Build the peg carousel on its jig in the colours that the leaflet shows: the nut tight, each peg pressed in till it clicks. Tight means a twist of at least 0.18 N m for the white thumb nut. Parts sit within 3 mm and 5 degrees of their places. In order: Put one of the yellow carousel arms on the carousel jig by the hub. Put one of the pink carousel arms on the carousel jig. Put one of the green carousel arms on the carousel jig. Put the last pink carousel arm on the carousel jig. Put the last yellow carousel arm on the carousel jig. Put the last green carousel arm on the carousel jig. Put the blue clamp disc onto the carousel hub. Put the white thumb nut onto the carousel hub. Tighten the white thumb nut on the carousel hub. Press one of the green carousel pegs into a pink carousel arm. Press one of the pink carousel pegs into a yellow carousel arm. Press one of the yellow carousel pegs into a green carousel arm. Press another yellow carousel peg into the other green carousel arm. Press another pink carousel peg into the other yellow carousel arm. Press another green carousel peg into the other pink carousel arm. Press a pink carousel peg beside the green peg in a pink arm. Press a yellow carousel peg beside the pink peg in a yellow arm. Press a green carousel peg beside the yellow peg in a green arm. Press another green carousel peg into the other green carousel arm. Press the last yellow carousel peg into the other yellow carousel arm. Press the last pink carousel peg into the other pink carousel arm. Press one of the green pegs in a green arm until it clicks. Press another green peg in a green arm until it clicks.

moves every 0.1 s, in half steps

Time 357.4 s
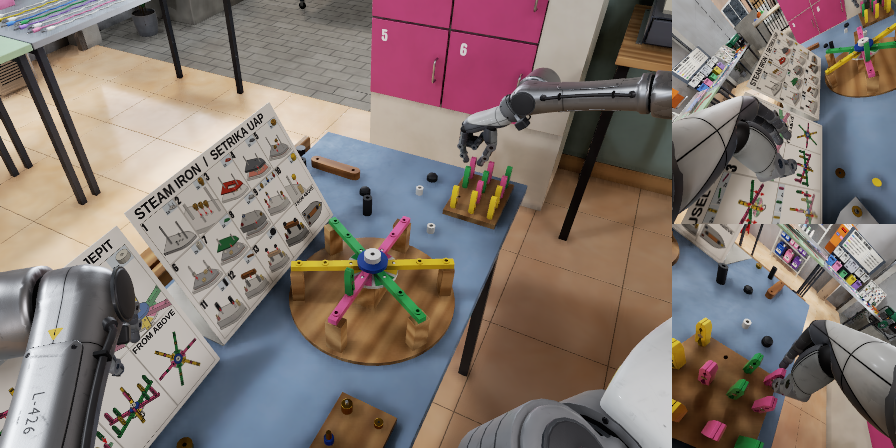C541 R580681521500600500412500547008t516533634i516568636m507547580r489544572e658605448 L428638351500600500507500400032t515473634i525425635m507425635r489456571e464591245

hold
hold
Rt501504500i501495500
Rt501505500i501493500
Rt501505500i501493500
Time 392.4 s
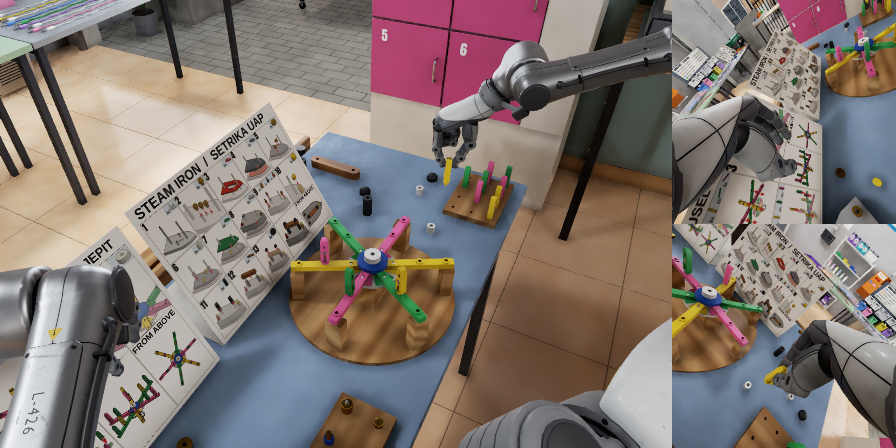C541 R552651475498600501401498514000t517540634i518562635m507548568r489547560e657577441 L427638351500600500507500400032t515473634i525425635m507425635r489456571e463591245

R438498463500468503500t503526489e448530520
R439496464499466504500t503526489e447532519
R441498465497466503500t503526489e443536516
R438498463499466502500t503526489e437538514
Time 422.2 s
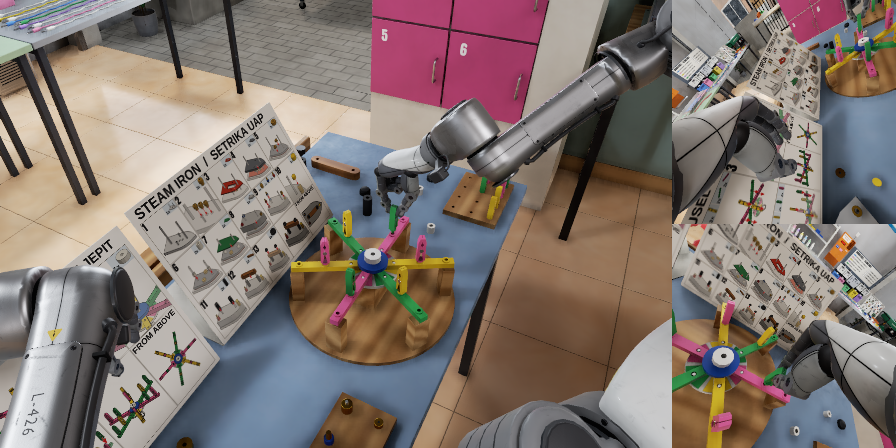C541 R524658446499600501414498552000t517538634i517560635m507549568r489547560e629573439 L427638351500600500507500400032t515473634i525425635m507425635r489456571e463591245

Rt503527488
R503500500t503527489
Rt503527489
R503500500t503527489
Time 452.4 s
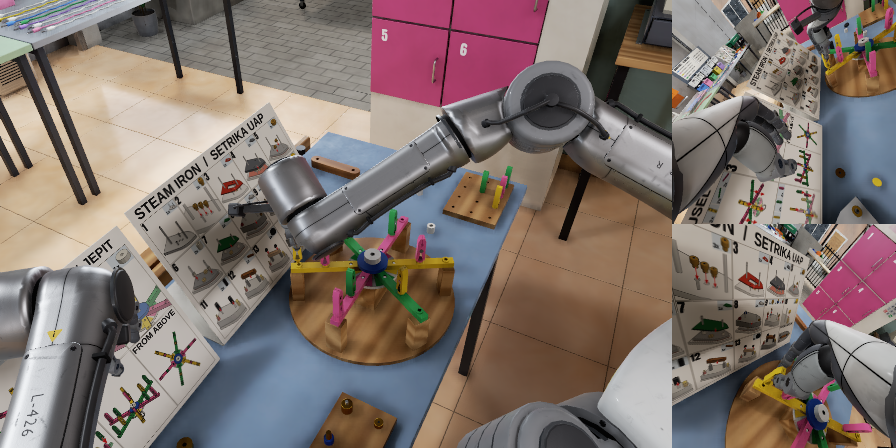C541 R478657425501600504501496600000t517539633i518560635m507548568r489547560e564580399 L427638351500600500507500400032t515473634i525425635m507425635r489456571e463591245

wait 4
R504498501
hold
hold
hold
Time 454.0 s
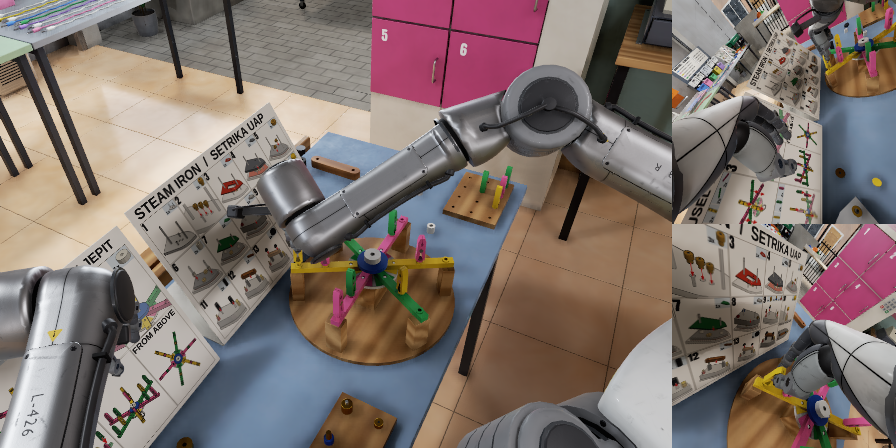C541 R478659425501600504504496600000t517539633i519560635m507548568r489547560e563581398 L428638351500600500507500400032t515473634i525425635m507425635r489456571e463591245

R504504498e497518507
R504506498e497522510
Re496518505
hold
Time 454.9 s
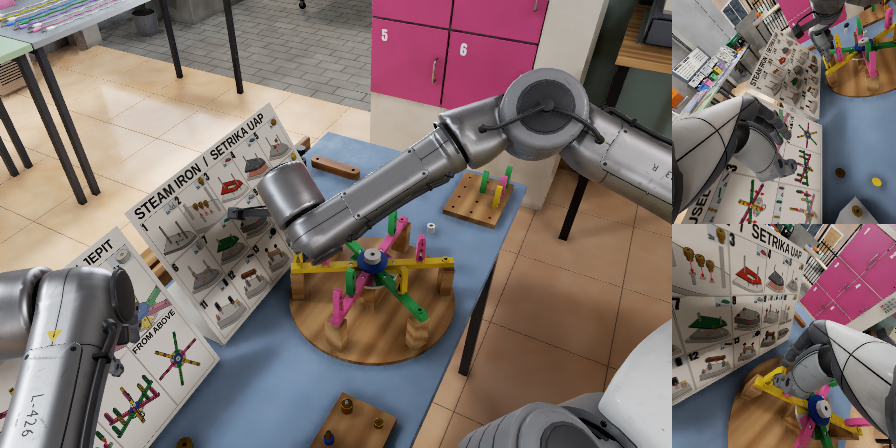C541 R478659425501600504504496600000t517539633i519560635m507548568r489547560e564583400 L428638351500600500507500400032t515473634i525425635m507425635r489456571e463591245

R504510498
R504512498
R503514500
R501516498
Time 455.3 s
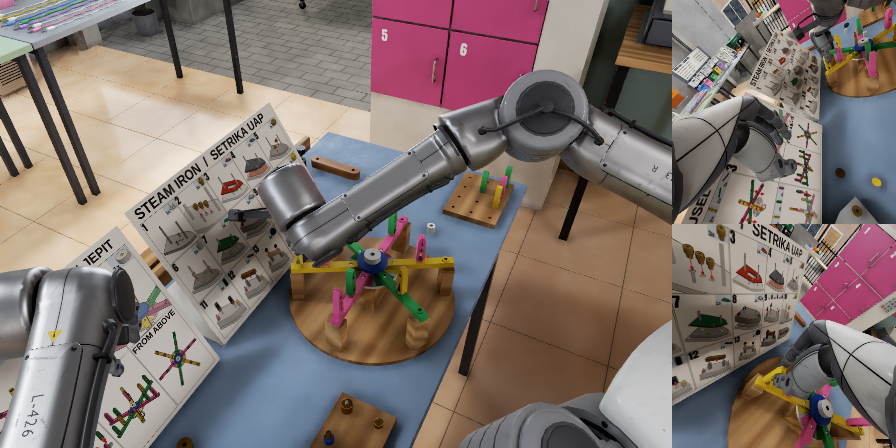C541 R478661425501600504504496600000t517539633i519560635m507548568r489547560e563584400 L428638351500600500507500400032t515473634i525425635m507425635r489456571e463591245

R503514497
R504512498
hold
R503506500
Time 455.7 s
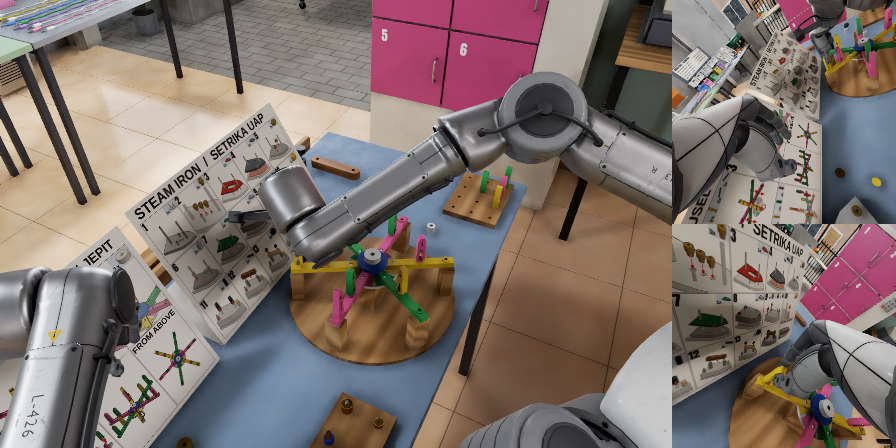C541 R478661425501600504504496600000t517539633i518560635m507548568r489547560e563584400 L428638351500600500507500400032t515473634i525425635m507425635r489456571e463591246

R504502498
R503496500t507526489
R503494500t507526489
R504494498t507526489
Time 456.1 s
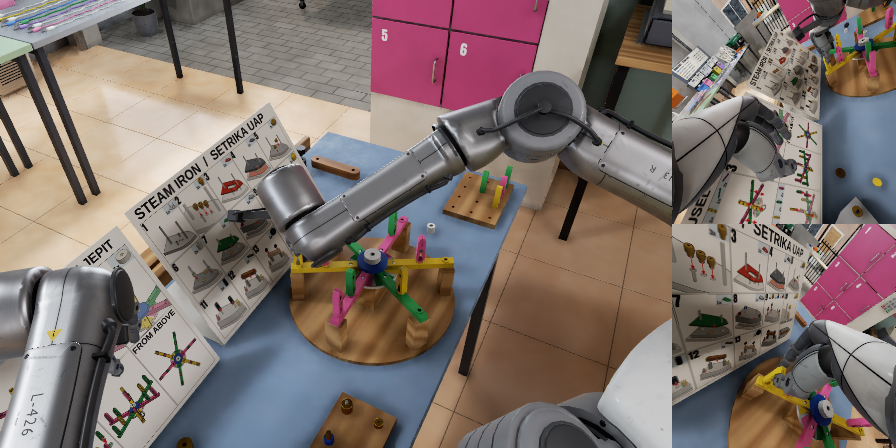C541 R478661425501600504504496600000t517539633i518560635m507548568r489547560e564584400 L427638351500600500507500400032t515473634i525425635m507425635r489456571e463591245

Rt507526489
Rt507526489
Rt507526489
Rt505520493i502480492
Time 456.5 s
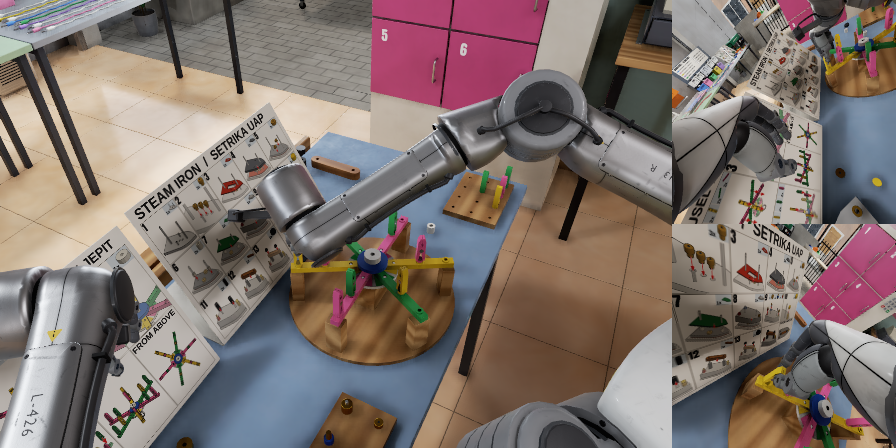C541 R478660425501600504504496600000t517539633i519560635m507548568r489547560e564584400 L427638351500600500507500400032t515473634i525425635m507425635r489456571e463591245

R503498500t502507498i501493498
Rt500499500i501500500
Ri501500500
Ri501500500
R506498499t500500499i500501499
R506494499t500498499i500503499
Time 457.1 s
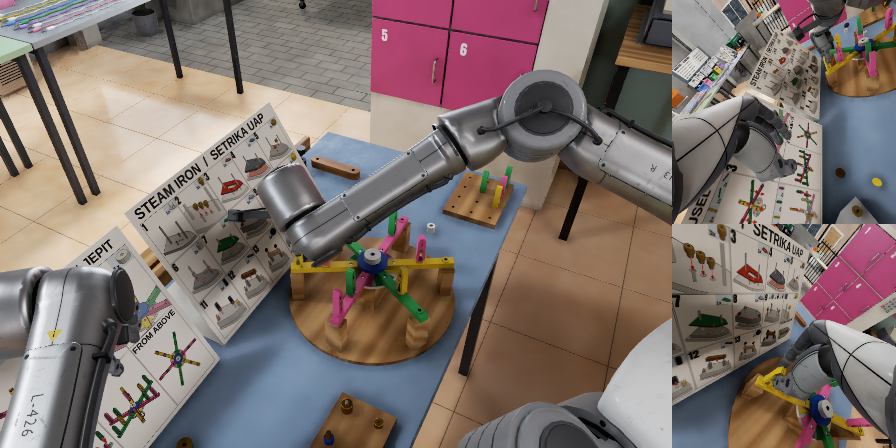C541 R478660425501600504504496600003t516537634i518563636m507548568r489547560e564584400 L427638351500600500507500400032t515473634i525425635m507425635r489456571e463591245

R503488500t499495500i499506499m500499503r500498503
R503482500t499494501i499506500m500500505r500497507
R503478500t499497501m500497506r500497507
R504470498i499501501m499499507r500498507
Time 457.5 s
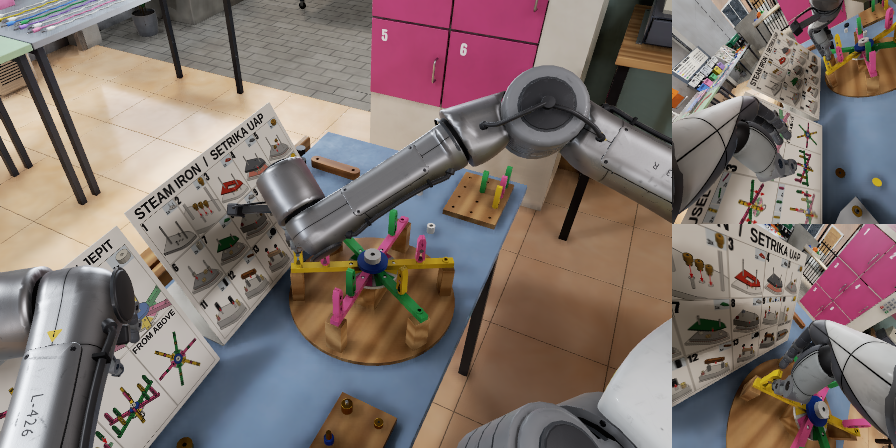C541 R478658425501600504504496600010t515532634i517569635m507548571r489544565e564582400 L427638351500600500507500400032t515473634i525425635m507425635r489456571e463591245

R507458501m499501505
R515450507m499501504r500500503e510474498
R531460522e523468513
R548474536500498500500m500500502r500500501e538470533
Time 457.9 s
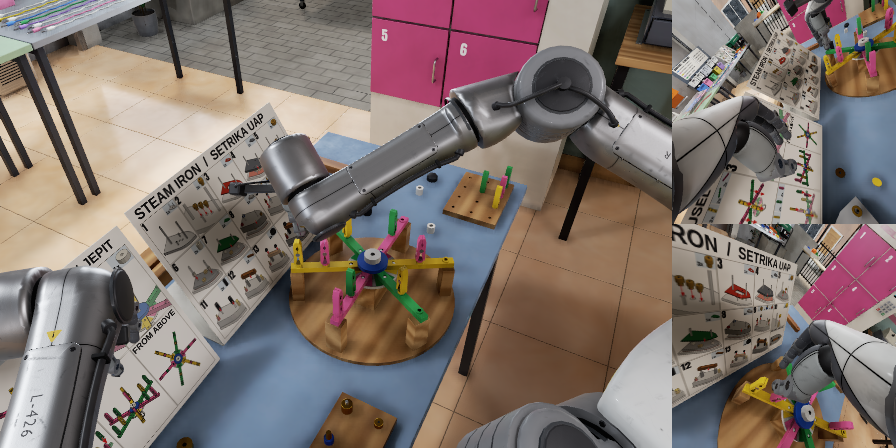C541 R481648427501600504504496600010t515532634i517569636m506547578r489543570e568576402 L427638351500600500507500400032t515473634i525425635m507425635r489456571e463591245

R562486547500492500500m500500502e552470550
R570496554500486500500e564472557
R573502553497482500500e570478559
R572502551497478500500e574482557
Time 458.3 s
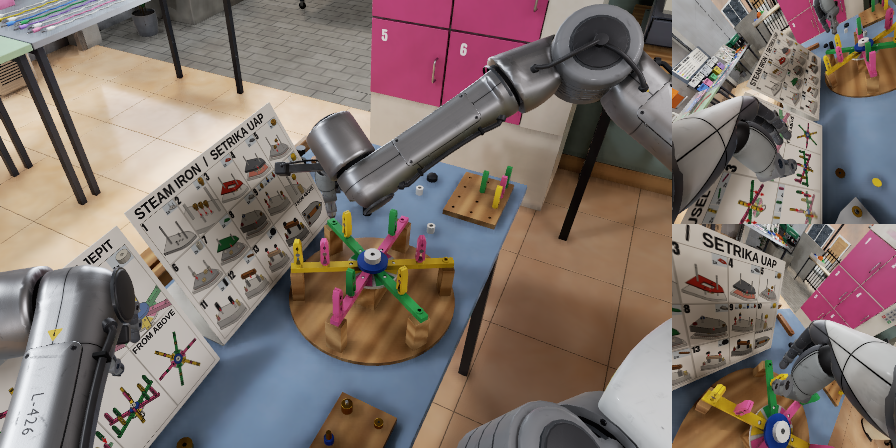C541 R495647439500600504494496600010t515532634i517569636m507547580r489543571e583568414 L428638351500600500507500400032t515473634i525425635m507425635r489456571e463591245

R575500553498476499500e581484555
R577498557498474499500e587488555
R577500557497474500500e591494553
R578502553499472502500e593500550
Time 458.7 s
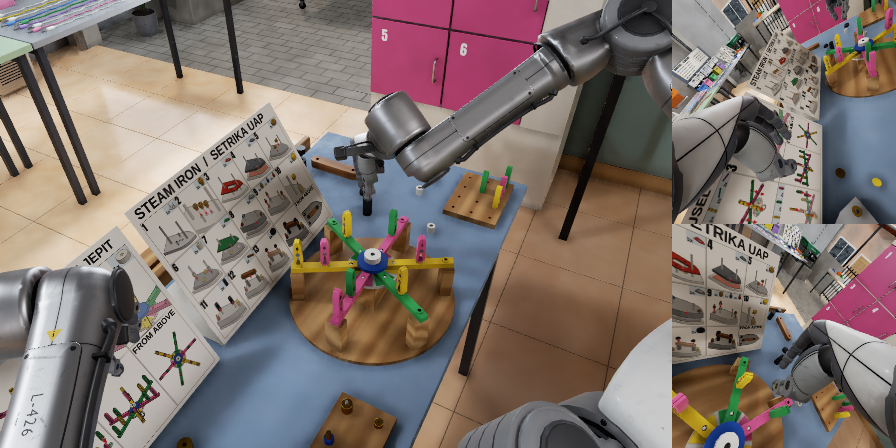C541 R509648449500600503477497597010t515532634i517569636m507547580r489543571e603565426 L428638351500600500507500400032t515473634i525425635m507425635r489456571e463591245

R578502553500470500500e596504544
R575500553498470499500e594508537
R574500555497470500500e591512530
R571498555497468500500e590512526
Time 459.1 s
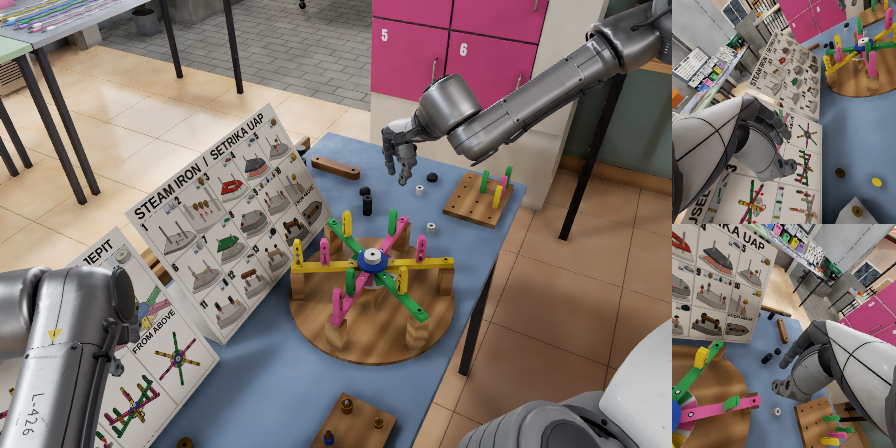C541 R528648463500600502453498588010t515532634i517569636m507547580r489543571e625565434 L428638351500600500507500400032t515473634i525425635m507425635r489456571e464591245

R573500553498468499500e586514521
R574500552498470499500e583514515
R575500553497470500500e578514509
R577500554499472502500e572510504
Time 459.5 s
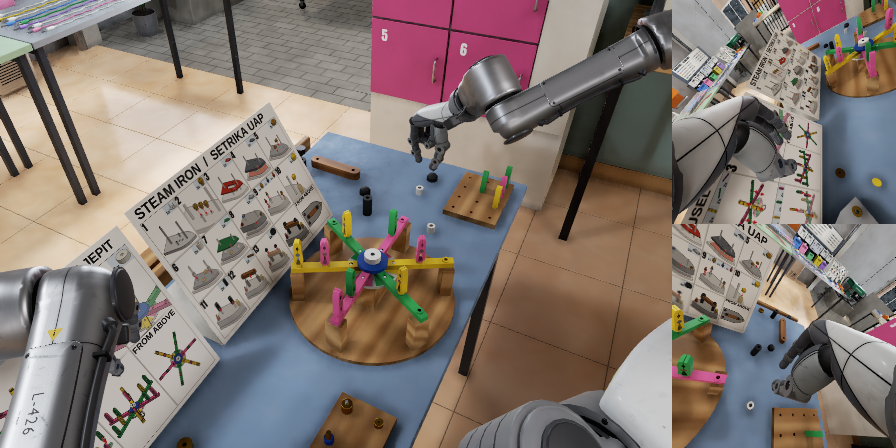C541 R542649473500600501435499576010t515532634i517569636m507547580r489543571e644568438 L428638351500600500507500400032t515473634i525425635m507425635r489456571e464591245

R575500553500472500500
R573498553498474499500
R573500553498476499500
R573502553500476500500
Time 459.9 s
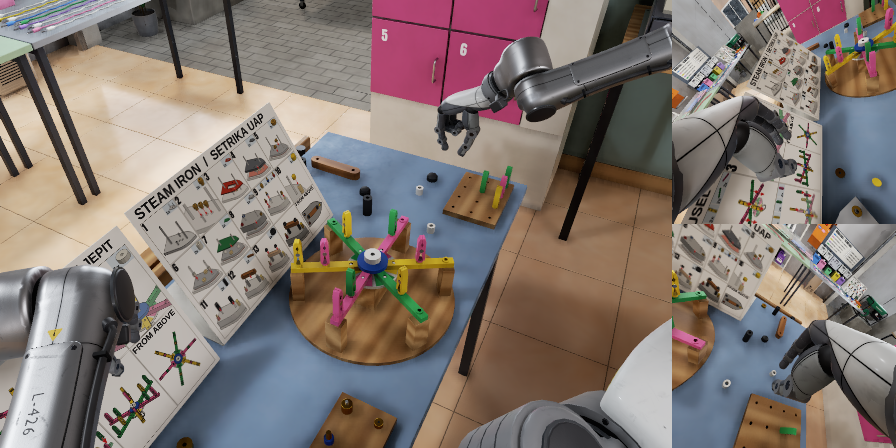C541 R559649487500600500420500559010t515532634i517569636m507547580r489543571e657570437 L428638351500600500507500400032t515473634i525425635m507425635r489456571e464591245

R573502553500480500500
R573502553500484500500e535526505
R574506552500488500500e529530505
R571516549e525534507
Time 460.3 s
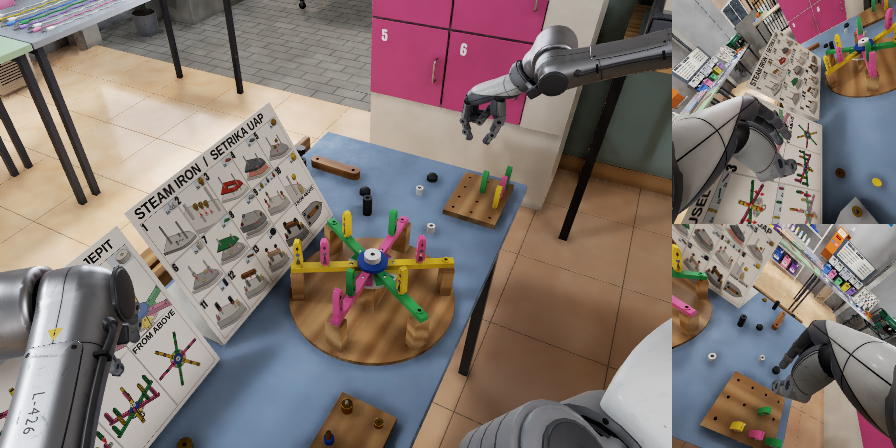C541 R575650499499600500413499549010t515532634i517569636m507547580r489543571e666576438 L428638351500600500507500400032t515473634i525425635m507425635r489456571e463591245

R557538541501498498500e516538513
R540558530e503538515
R523570516e493534515
R507568503500500500500e489530514
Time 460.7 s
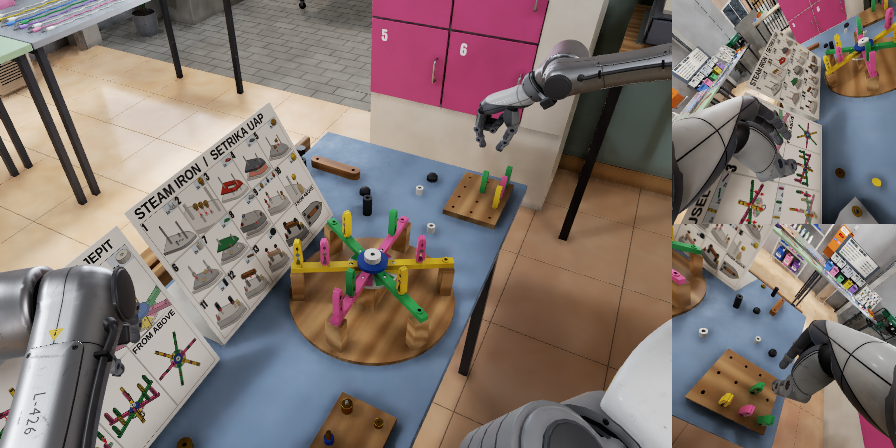C541 R584662506500600500412500548010t515532634i517569636m507547580r489543571e669583440 L428638351500600500507500400032t515473634i525425635m507425635r489456571e463591245

R503556497e487526513
R503546497e488522511
R504540498e490520510
R504538498
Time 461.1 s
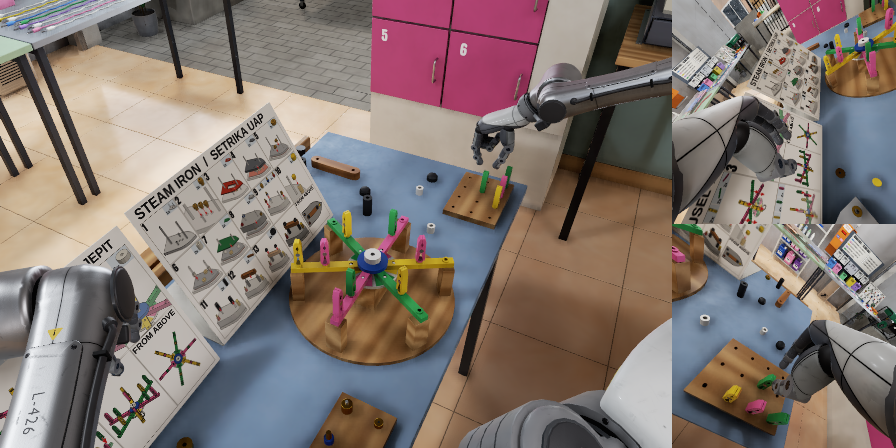C541 R584673506500600500412500548010t515532634i517569636m507547580r489543571e667588442 L428638351500600500507500400032t515473634i525425635m507425635r489456571e464591245

R503530500
R501522498
R501516498
R501514498
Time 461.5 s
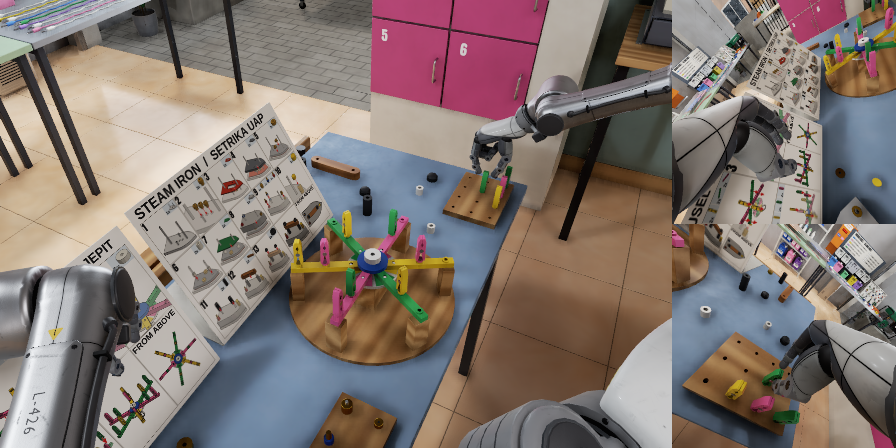C541 R584679506500600500412500548010t515532634i517569636m507547580r489543571e666590443 L428638351500600500507500400032t515473634i525425635m507425635r489456571e464591245

R504510498
R504506498
hold
R501500498
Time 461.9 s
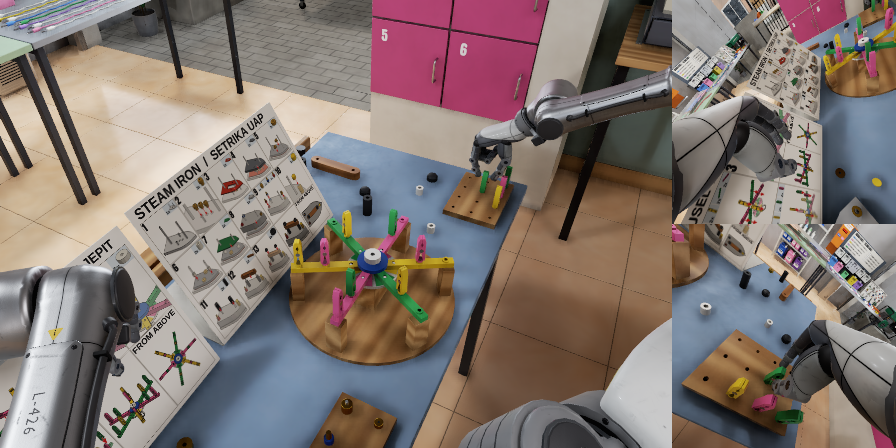C541 R584681506500600500412500548010t515532634i517569636m507547580r489543571e666591443 L428638351500600500507500400032t515473634i525425635m507425635r489456571e464591245

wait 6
R501500496
hold
R501498498
hold
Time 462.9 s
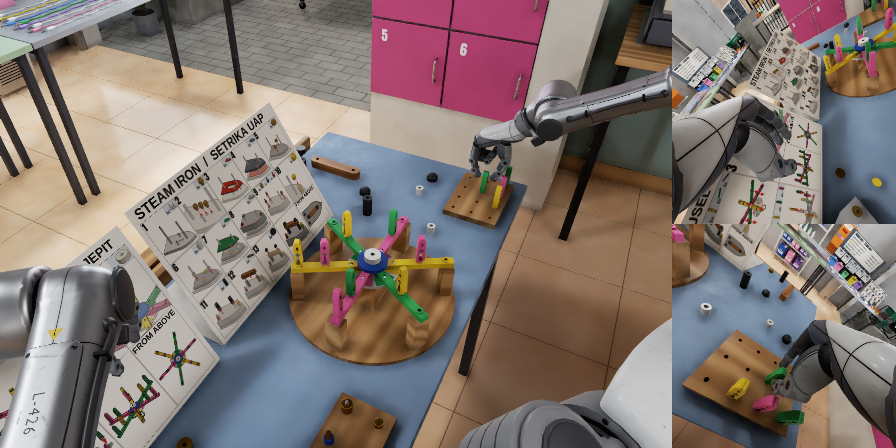C541 R584681506500600500412500548010t515532634i517569636m507547580r489543571e666591443 L428638351500600500507500400032t515473634i525425635m507425635r489456571e464591245

Rt500503500i500495499
Rt500504500i500493499
Rt501504500
Rt501504500i501496500
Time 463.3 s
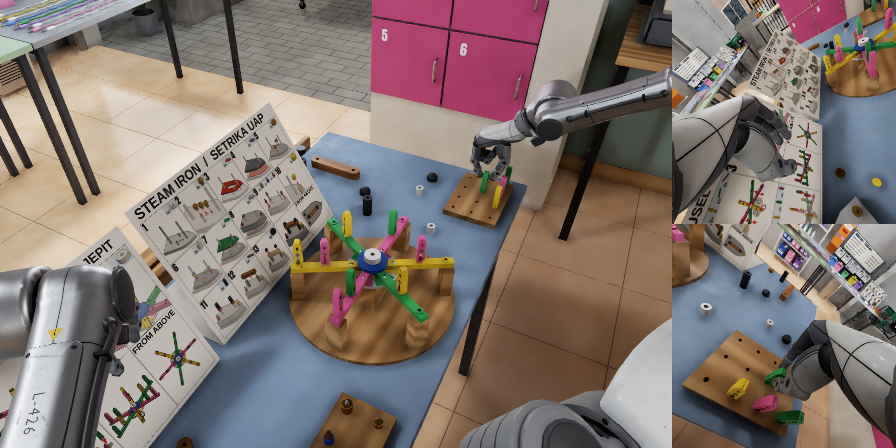C541 R584681506500600500412500548003t516535634i517563635m507547580r489543571e666591443 L428638351500600500507500400032t515473634i525425635m507425635r489456571e464591245

Rt500504500i500497500
Rt500502500i500500501
Rt500509497i501491497m500500499r500500499
Rt502519493i504481492m500500497r500500497
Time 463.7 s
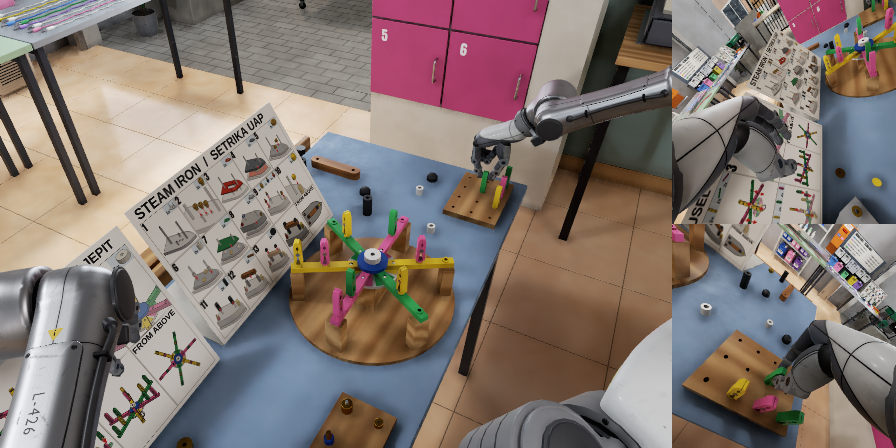C541 R584681506500600500412500548000t516538634i517562635m507547579r489543571e666591443 L428638351500600500507500400032t515473634i525425635m507425635r489456571e464591245

Rt502526489i505473487
Rt502526489m500500497r500500497
Rt502526489i503474487m500500497r500500497
Rt503526489m500500497r500500497
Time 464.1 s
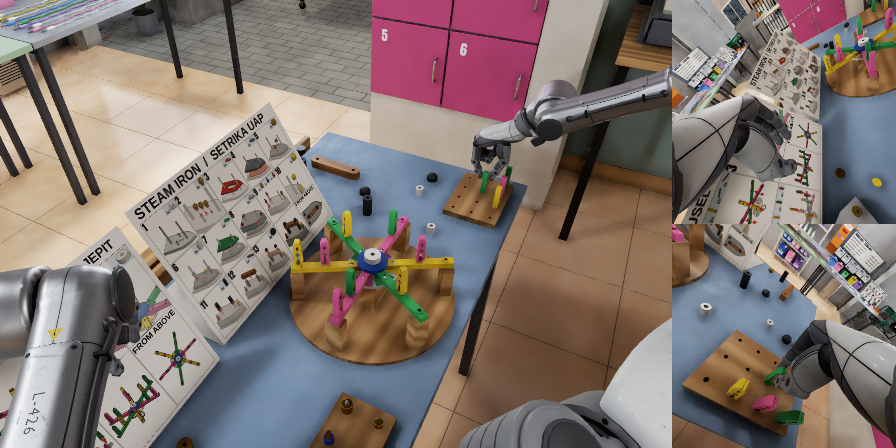C541 R584681506500600500412500548000t517539634i519561635m507547575r489543566e666591443 L428638351500600500507500400032t515473634i525425635m507425635r489456571e464591245

R503494497t503526489m500500497r500500497
R503490497t503526489m500500497r500501497
R503486497t503526489m500500497r500501497
R503482497t503526489m500500497r500501497
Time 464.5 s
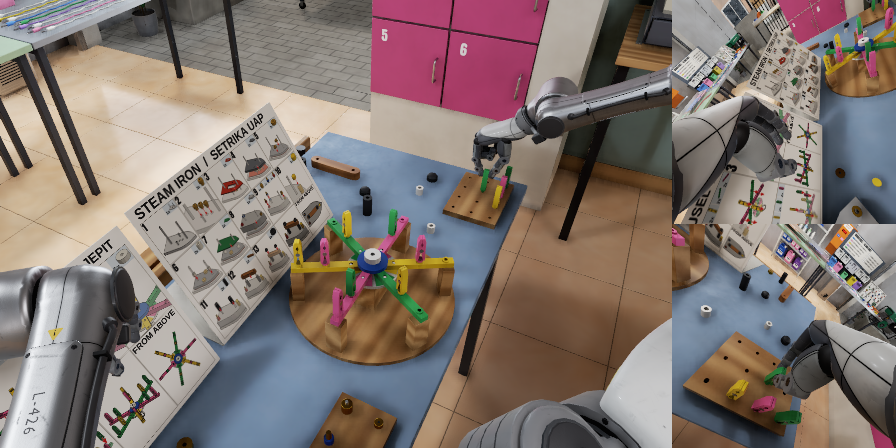C541 R584679506500600500412500548000t517539634i519561635m507547572r489544563e666590443 L428638351500600500507500400032t515473634i525425635m507425635r489456571e464591245

R503478497t503526489m500500497r500501498
R501468498t503526489m500501497
R501454498t503526489r500502499e499482494
R503440497t503526489m500501498e502474491
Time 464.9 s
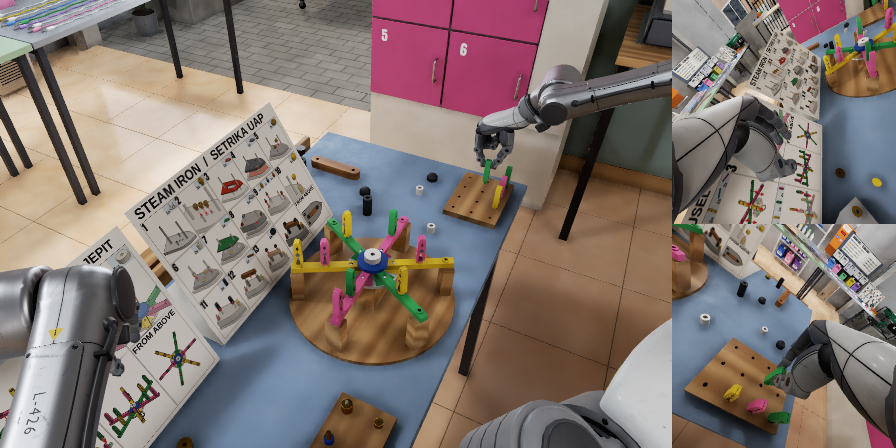C541 R585671506500600500412500548000t517539634i519561635m507548568r489546561e668587442 L428638351500600500507500400032t515473634i525425635m507425635r489456571e464591245

R503428497t503526489e506474489
R500420497t503526489e505474491
R497414497t504526489e502472491
R495412491500496500500t504526489e500472490
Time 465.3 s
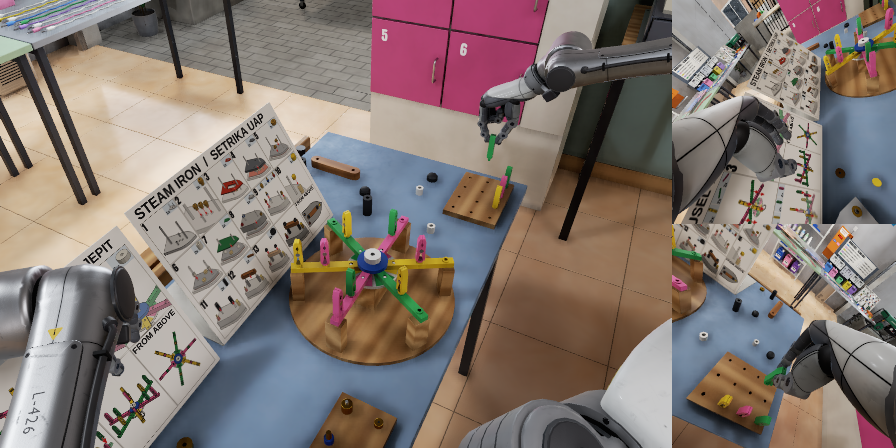C541 R584653506500600500412500547000t517539634i519561635m507548567r489546560e670580439 L428638351500600500507500400032t515473634i525425635m507425635r489456571e464590245

R491416480500492500500t504526489
R483430461500488500500t504526489
R472452439500486500500t504526489
R465476426498482499500t504526489
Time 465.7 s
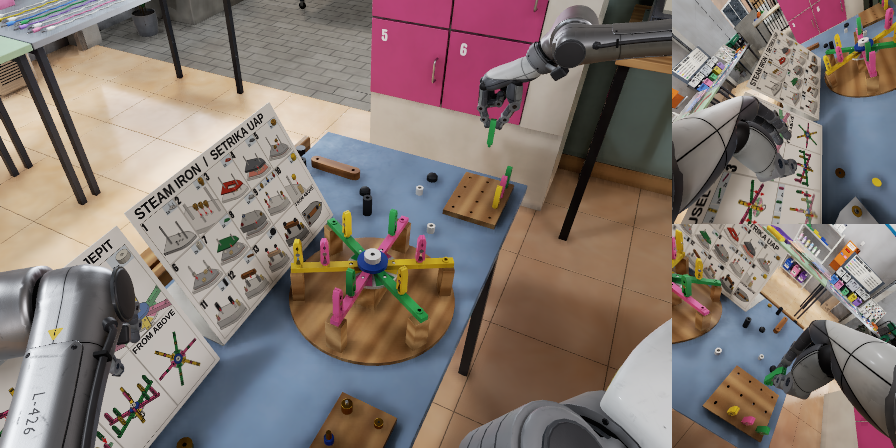C541 R579640495500600501408499539000t517539634i519560635m507548567r489546560e672575436 L428638351500600500507500400032t515473634i525425635m507425635r489456571e463591245

R462490420498480499500t504526489e494486495
R460498419499478502500t504526489e493486497
R461500417499476502500e493492499
R463500416499474502500e492496501
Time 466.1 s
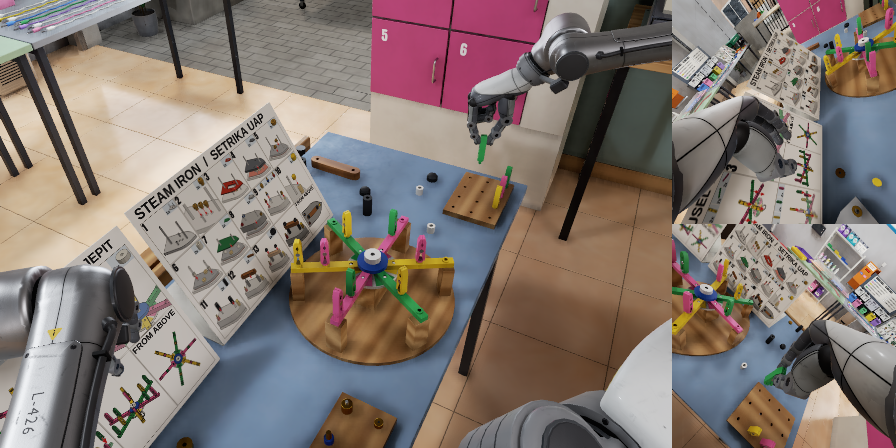C541 R570640477500600501402500522000t517539634i519560635m507548567r489546560e672572434 L428638351500600500507500400032t515473634i525425635m507425635r489456571e463591245

R464500414499474502500e490498502
R465500413499472502500e486498504
R465500416499472502500e483498505
R463498416499474502500e477498507
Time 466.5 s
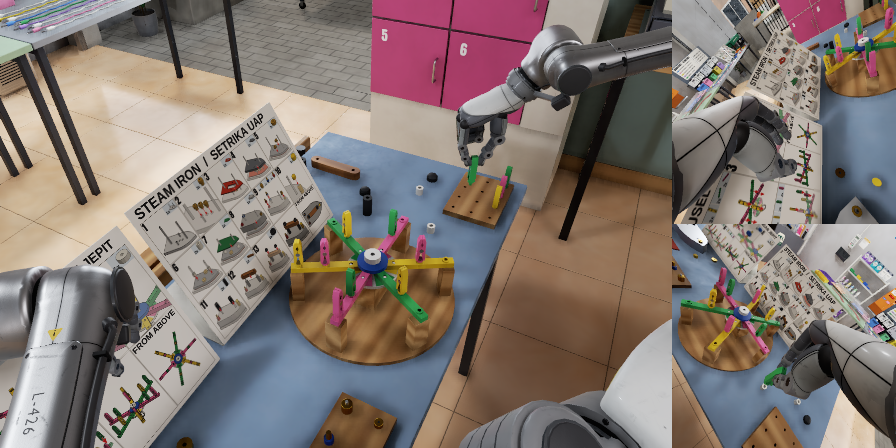C541 R561640459499600501400499502000t517539634i519560635m507548567r489546560e669570434 L428638351500600500507500400032t515473634i525425635m507425635r489456571e463591245

R461496415497472503500e471498507
R461496415497472503500
R460498416499474502500
R461496417499476502500
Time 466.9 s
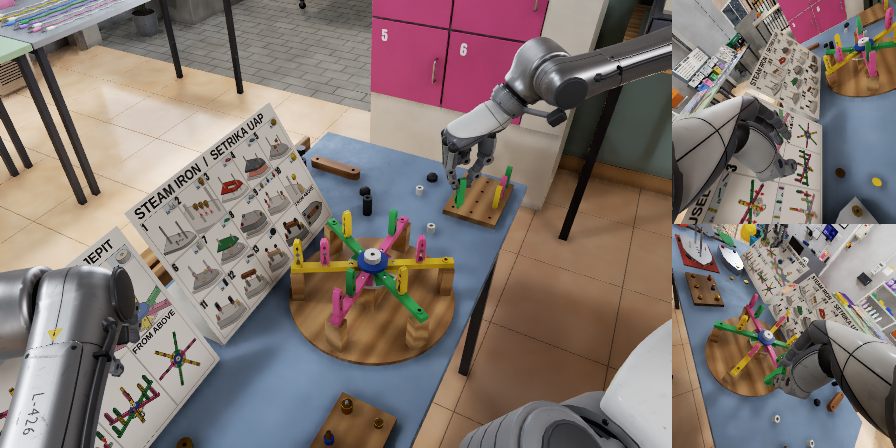C541 R552639440498600501402498481000t517539634i519560635m507548567r489546560e663569436 L428638351500600500507500400032t515473634i525425635m507425635r489456571e463591245

R464496417497476500500e458494507
R465496416497476500500e455492505
R464498414499478502500e451492504
R462500413499482502500e448490501
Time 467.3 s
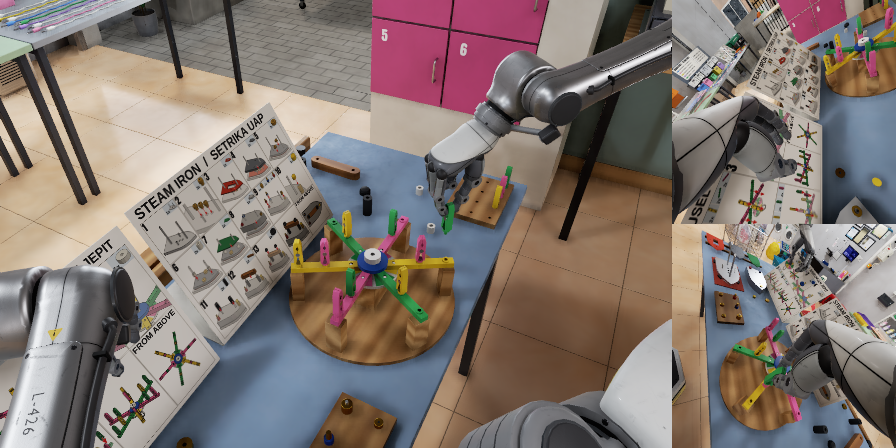C541 R544639424498600500406498466000t517539634i519560635m507548567r489546560e653567436 L428638351500600500507500400032t515473634i525425635m507425635r489456571e463591245

R461500415499484502500e442488499
R461502415499486502500e438484494
R462506413499492502500e436476487
R469520426499496502500e439476484
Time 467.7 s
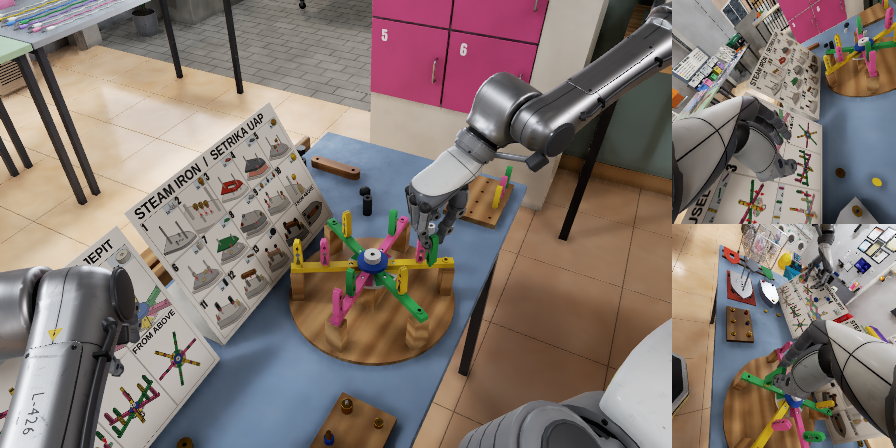C541 R535640405498600499410498457000t517539634i519560635m507548567r489546560e640562434 L427638351500600500507500400032t515473634i525425635m507425635r489456571e463591245

R477538446
R486550466
R494554485
R503548497
